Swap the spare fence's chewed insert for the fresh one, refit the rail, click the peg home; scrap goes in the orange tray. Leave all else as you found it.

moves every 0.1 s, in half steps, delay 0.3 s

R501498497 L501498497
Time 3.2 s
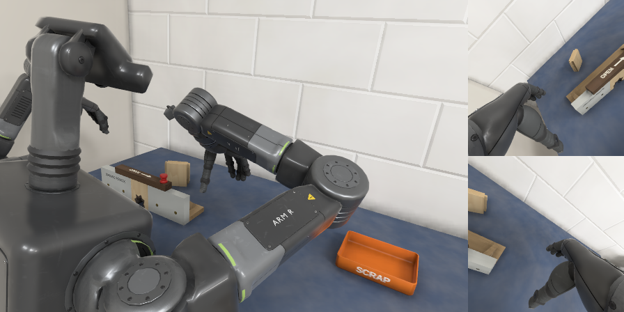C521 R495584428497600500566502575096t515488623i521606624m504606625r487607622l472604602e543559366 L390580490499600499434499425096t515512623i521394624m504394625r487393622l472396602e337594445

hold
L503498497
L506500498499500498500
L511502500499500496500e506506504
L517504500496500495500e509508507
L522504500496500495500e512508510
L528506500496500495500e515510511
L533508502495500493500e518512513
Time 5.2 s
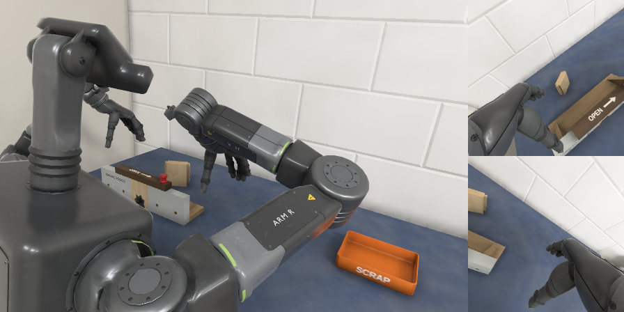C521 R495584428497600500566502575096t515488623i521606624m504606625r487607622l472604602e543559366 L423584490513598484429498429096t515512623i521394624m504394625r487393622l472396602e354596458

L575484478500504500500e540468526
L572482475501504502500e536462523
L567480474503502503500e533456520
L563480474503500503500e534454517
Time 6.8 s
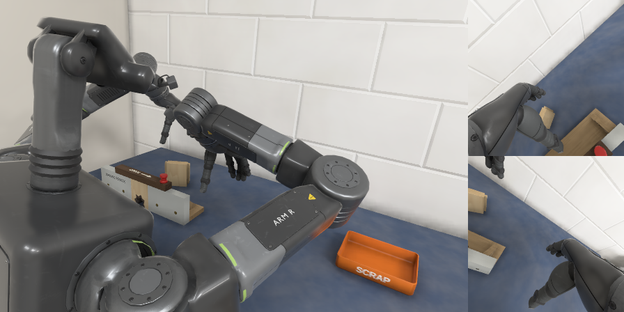C521 R495584428497600500566502575096t515488623i521606624m504606625r487607622l472604602e543559366 L464574478502600494431497428096t515512623i521394624m504394625r487393622l472396602e377562468

R499498496 L503492497505496502500e500480496
L501496497
L501496497
hold
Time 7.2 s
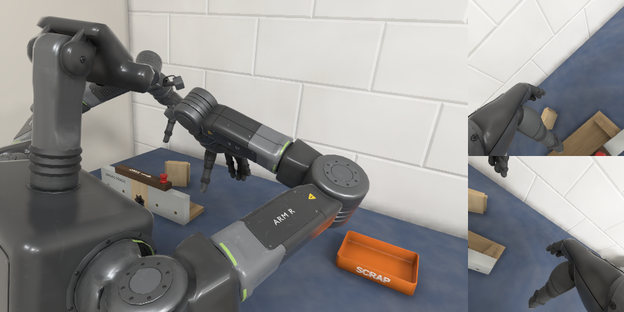C521 R495584428497600500566502575096t515488623i521606624m504606625r487607622l472604602e543559366 L466573478500600498434498425096t515512623i521394624m504394625r487393622l472396602e378556467

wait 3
L500496496
L500494494
hold
hold
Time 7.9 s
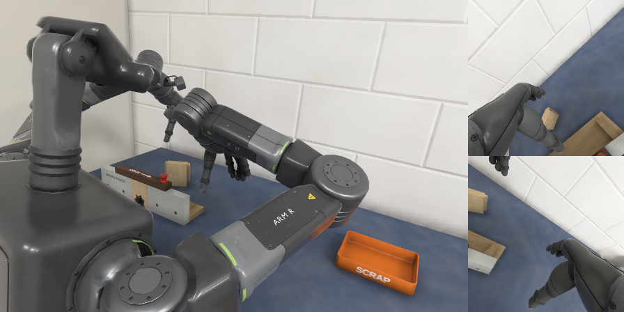C521 R495584428497600500566502575096t515488623i521606624m504606625r487607622l472604602e543559366 L466572478499600499434499425096t515512623i521394624m504394625r487393622l472396602e378556467

hold
B499501501
B495508506
B487520514
B479533522
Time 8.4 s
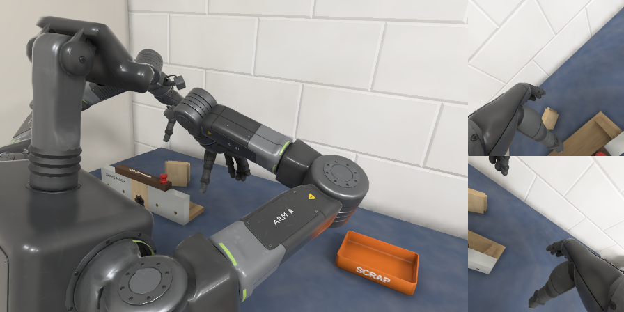C521 R495584428497600500566502575096t515488623i521606624m504606625r487607622l472604602e543559367 L466572478499600499434499425096t515512623i521394624m504394625r487393622l472396602e377556467

B473543528
B469548532
B469547532
B473542529
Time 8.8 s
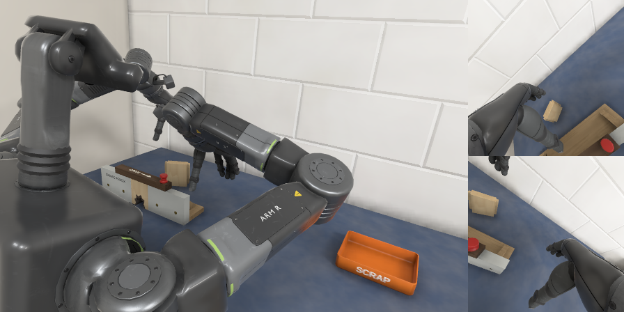C521 R480584432496600500562502578096t515488623i521606624m504606625r487607622l472604602e526559376 L449572481499600499438499422096t515512623i521394624m504394625r487393622l472396602e355556466

B479533523
B487520514
hold
L509498496
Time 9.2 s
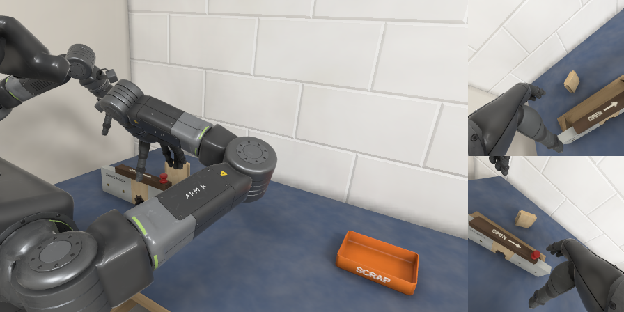C521 R447584440498600499555502583096t515488623i521606624m504606625r487607622l472604602e503559386 L411572485500600499445499416096t515512623i521394624m504394625r487393622l472396602e325556462

hold
hold
hold
hold
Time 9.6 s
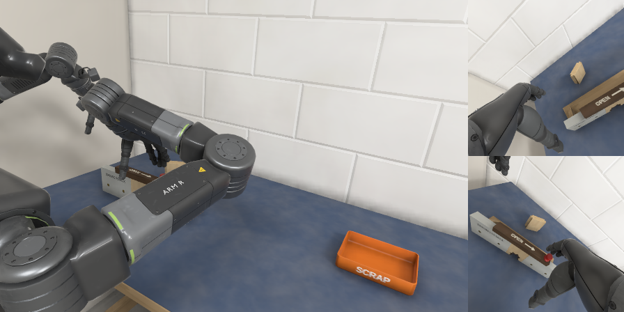C521 R444584440497600500554502584096t515488623i521606624m504606625r487607622l472604602e500559386 L407572485499600499446499416096t515512623i521394624m504394625r487393622l472396602e322556462

hold
hold
L503498497
E488500
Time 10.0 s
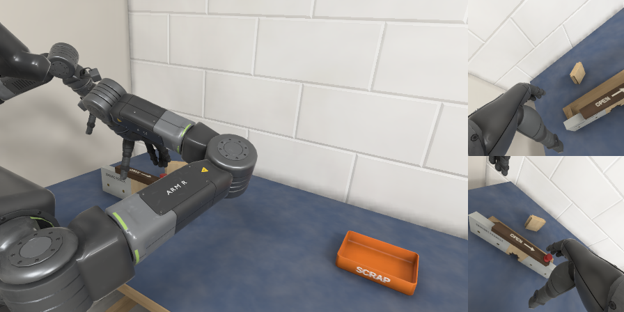C521 R443584440497600499554502584096t515488623i521606624m504606625r487607622l472604602e499559387 L406572485500600499446499416096t515512623i521394624m504394625r487393622l472396602e321556461

E461501
E429502
E404502
E399502
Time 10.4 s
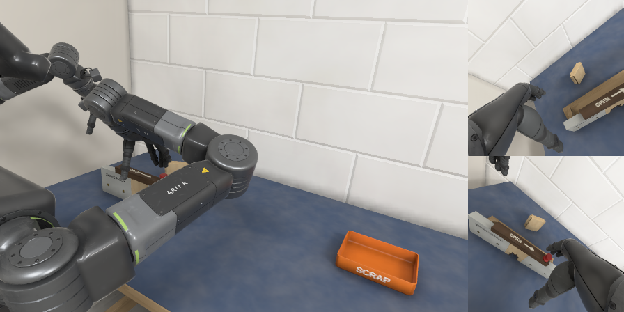C521 R443584440497600499554502584096t515488623i521606624m504606625r487607622l472604602e500559387 L406572485499600499446499416096t515512623i521394624m504394625r487393622l472396602e321556461

E414502
E446501
hold
hold
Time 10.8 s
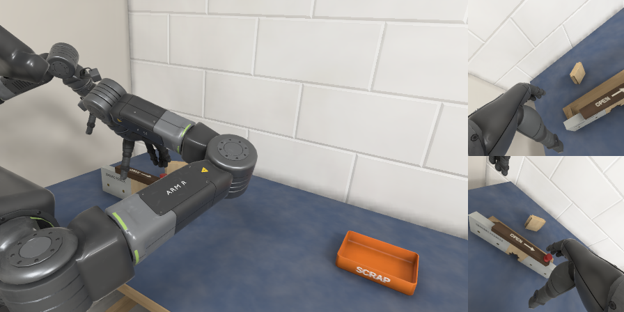C521 R443584440497600499554502584096t515488623i521606624m504606625r487607622l472604602e500559387 L406572485499600499446499416096t515512623i521394624m504394625r487393622l472396602e321556461

hold
hold
hold
hold
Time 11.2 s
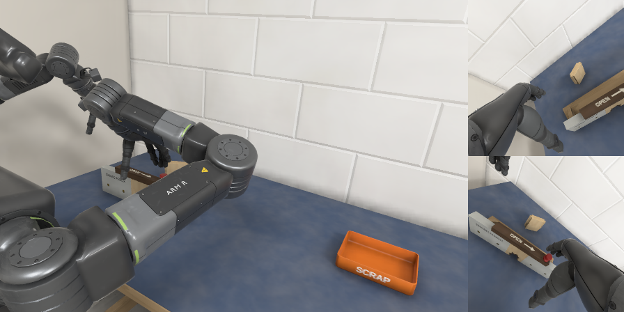C521 R443584440497600499554502584096t515488623i521606624m504606625r487607622l472604602e500559387 L406572485499600499446499416096t515512623i521394624m504394625r487393622l472396602e321556461

hold
Ri499500500m500492500r500498500
R500498497i497500500m500470494r500475500l501490505
Ri495500500m501447474r501445484l504460505
Ri495500500m502450454r502442458l507438483
Rm502471458r502463447l506449456
Rl503477457
